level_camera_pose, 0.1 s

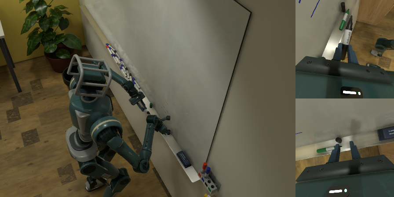R 169 1660 1297, 51 82 24, 44 -1 -90, 31. L 9 1658 1493, 54 75 -39, -78 26 -57, 18. Base. Camera 2519, 2 72 69, 100 -2 0
R542915574551582524544499410031 L502915623554575461422526443018 B500500500

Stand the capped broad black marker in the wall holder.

R540918581551582524544500410031 L502914623554575461422526443000
